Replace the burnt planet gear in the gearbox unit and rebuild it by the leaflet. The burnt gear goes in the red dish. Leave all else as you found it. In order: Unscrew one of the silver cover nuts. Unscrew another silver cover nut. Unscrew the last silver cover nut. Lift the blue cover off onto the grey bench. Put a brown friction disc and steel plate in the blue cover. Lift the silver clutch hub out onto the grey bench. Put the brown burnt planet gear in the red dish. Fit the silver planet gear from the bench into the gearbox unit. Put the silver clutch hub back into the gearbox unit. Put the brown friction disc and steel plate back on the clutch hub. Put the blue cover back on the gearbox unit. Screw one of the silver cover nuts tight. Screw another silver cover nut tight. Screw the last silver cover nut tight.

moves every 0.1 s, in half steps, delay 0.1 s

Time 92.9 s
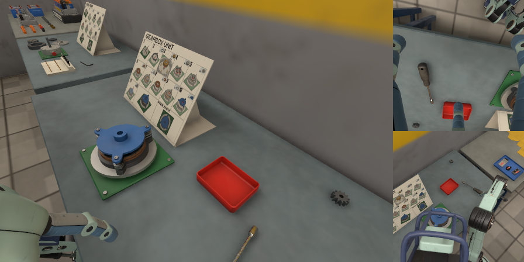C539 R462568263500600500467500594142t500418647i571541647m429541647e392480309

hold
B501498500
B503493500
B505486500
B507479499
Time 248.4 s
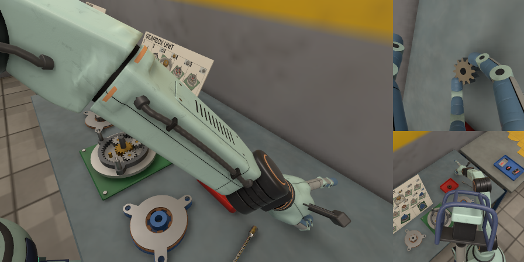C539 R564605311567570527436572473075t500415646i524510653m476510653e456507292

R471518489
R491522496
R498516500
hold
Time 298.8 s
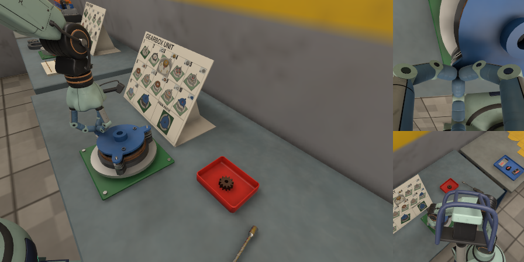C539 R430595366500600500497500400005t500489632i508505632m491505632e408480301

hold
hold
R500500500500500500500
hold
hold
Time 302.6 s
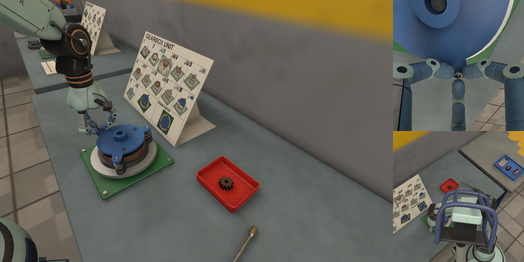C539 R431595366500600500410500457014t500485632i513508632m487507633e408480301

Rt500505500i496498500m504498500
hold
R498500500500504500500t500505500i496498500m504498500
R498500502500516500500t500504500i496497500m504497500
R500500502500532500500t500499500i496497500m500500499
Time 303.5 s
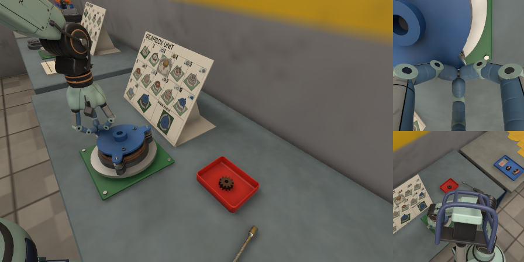C539 R431595366500600500401500514006t500490632i510505633m491506632e408480301

R500502502500612500500t500504497i493497495m506497496
R500502500500616500500t500505497
R500502502500616500500i493496495m507497496
R500502502500612500500t500505497
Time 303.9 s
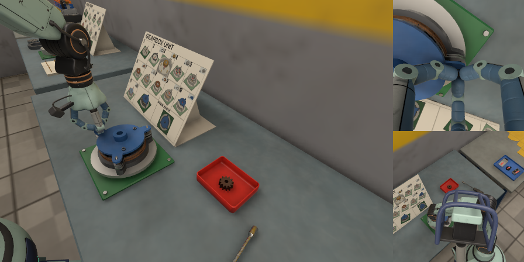C539 R431595366500600500437500577005t500490632i509505632m491505632e408480301

R498500502500612500500
R498500502500612500500
R498502502500612502500
R498502500500614500500
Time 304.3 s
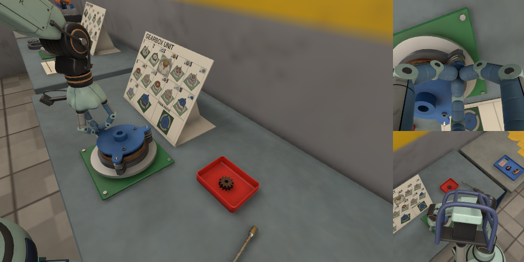C539 R430595366501600500527500596005t500490633i509505632m491504632e408480301

R498502502500612500500
R498502502500612500500
R498502502500612500500
R498502502500614500500
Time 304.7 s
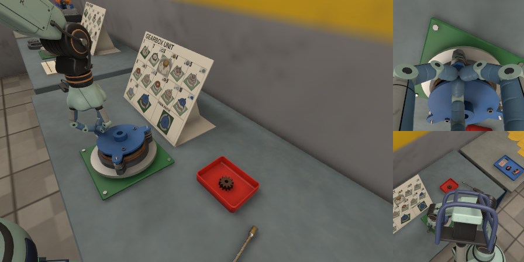C539 R430595366500600500590500543005t500490632i509505632m490504632e408480301

R500502502500612500500
R500502502500614500500
R500502502500612500500
R500502502500614500500
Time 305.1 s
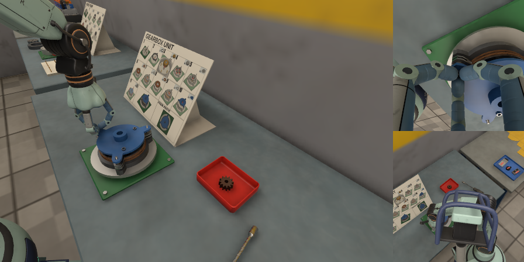C539 R430595366500600499592500460005t500490632i508506632m490505633e408480301

R500500502500612498500
R500500502500614498500
R500500502500614500500i494495494m508498495
R500500502500608500500
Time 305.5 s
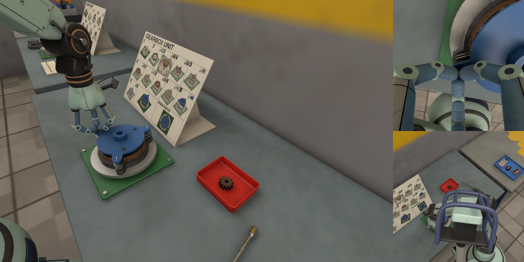C539 R430595366500600499531499405005t500490632i509506633m491505633e408480301

R500500502500568500500
hold
hold
hold
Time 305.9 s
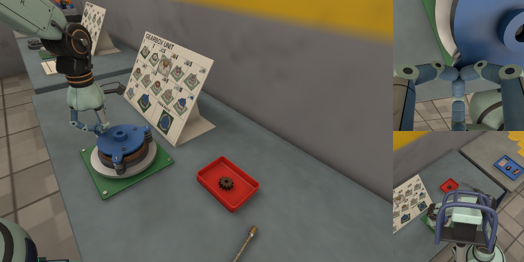C539 R430595366499600500491499400005t500491632i509506633m491505633e408480301

Rt500502498i497497497m504499497
R500500500500496498500t500499500i499500500m501500500
R500500502500490498500t500498500i502501500m498501500
R500500502500480500500t500495500i504502500m496502500
R500502500500444502500i504502500m496502500
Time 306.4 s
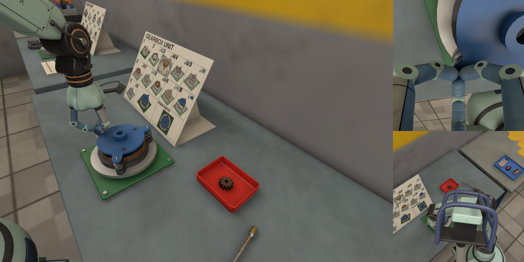C539 R430595367500600499496499400006t500489632i509507633m490506633e408480301

R500502500500406500500
R500500500500388500500i501500500
R500500498500384500500
R500500498500386500500
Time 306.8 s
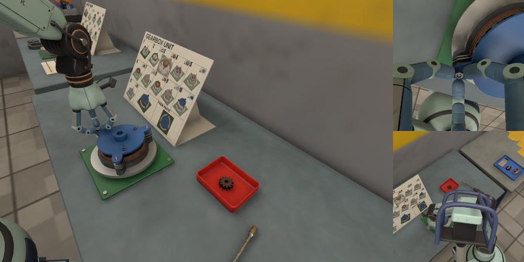C539 R430596366500600499552499415014t500486632i513508633m487507633e408480301

R500500500500386500500
R500500500500384500500
R500500500500384500500
R500500500500388500500
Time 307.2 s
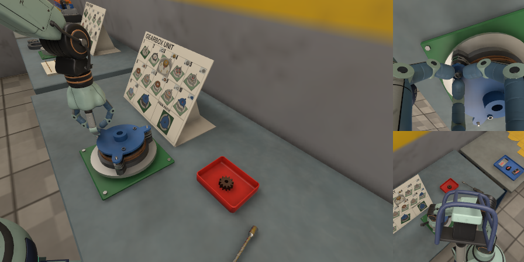C539 R430596366501600500600499494014t500486632i513508633m487507633e408480301

R500500500500384500500
R500500500500386500500
R500500500498386500500
R500500500498386500500
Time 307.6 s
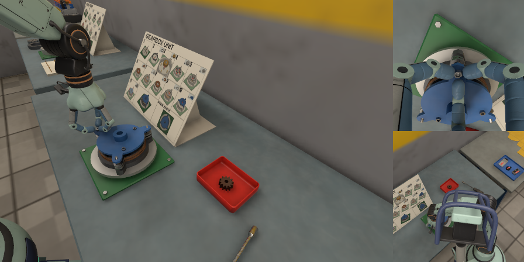C539 R430596366501600500569499572014t500486632i513508633m487507633e408480301

R500500500500388500500
R500500500500386500500
R500500500500386500500
R500500500500384500500
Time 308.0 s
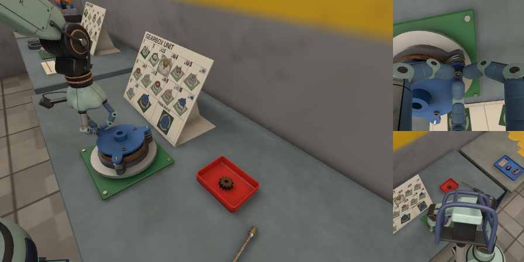C539 R431595366500600501491500600014t500486632i513508633m487507633e408480301

R500500500500386500500
R500500500500388500500
R500500500500386500500
R500500500500384500500
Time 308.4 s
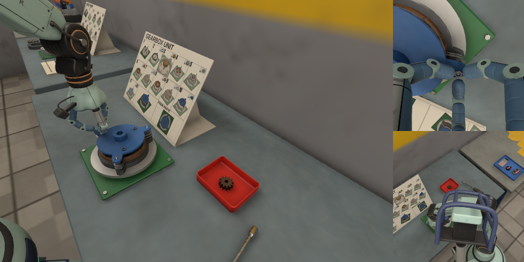C539 R431596366500600501419499559014t500486632i513508633m487507633e408480301

R500500500500384500500
R500500500500386498500
R500500500500396498500
R500500500500434500500
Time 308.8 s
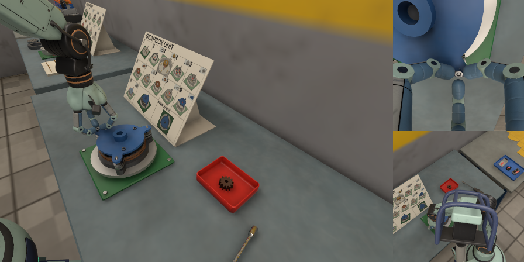C539 R430596366500600500403500477014t500486632i513508633m487507633e408480301

hold
R500500500500496500500
hold
Rt500505501i496497500m505498500
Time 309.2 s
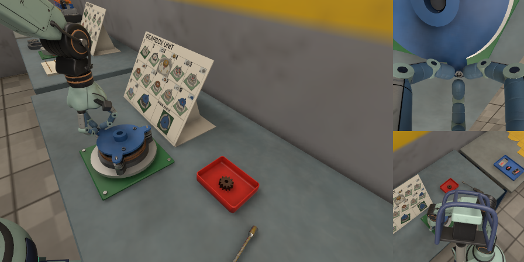C539 R430596366500600500409500458014t500486632i513508633m487507633e408480301

R500500500500502500500
R500500498500506500500i496497500m505497500
R500502498500516500500t500505500i495497500m505497500
R500502500500530500500t500500499i500500499m505497500
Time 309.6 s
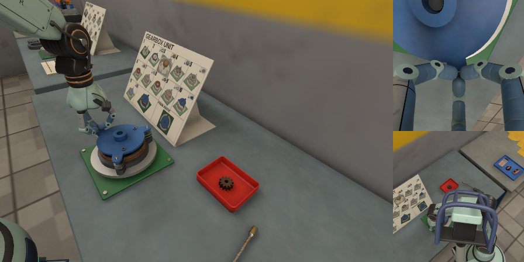C539 R430595366500600500408500461005t500490633i510505633m491505633e408480301

R500502500500564500500t500502498i497499498m502498498
R500504500500596500500t500504496i495497495m505497495
R500504500500612500500m504497495
R500502500500612500500i494497496
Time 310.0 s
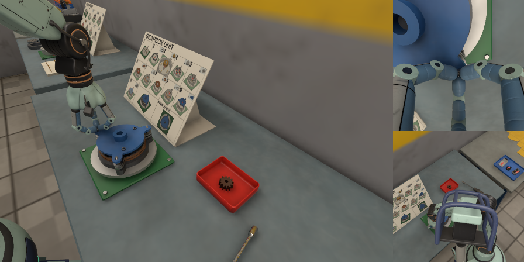C539 R431595366500600500401500515005t500490633i509506633m492505633e408480301

R500500500500612500500t500505497i494496496m506496495
R500500500500614502500m507496495
R498502500500614502500t500506497i493495495
R498502500500614500500
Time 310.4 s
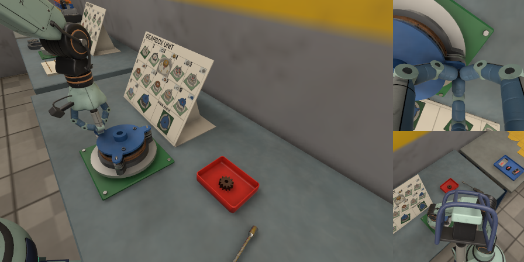C539 R431595366500600501446499584005t500490633i509506633m491505633e408480301

R498502500500610500500
R500502500500612500500
R500502500500612500500
R498502502500612500500
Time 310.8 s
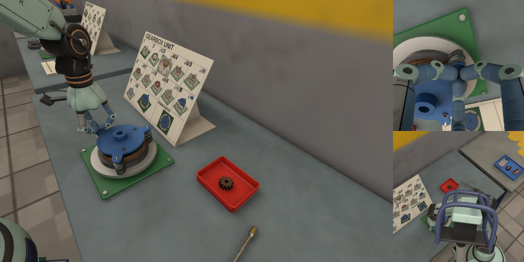C539 R431595366500600500517499598005t500490633i509506633m491505633e408480301

R498502502500612500500
R499504504500614500500
R499504504500612500500
R498504502500614500500
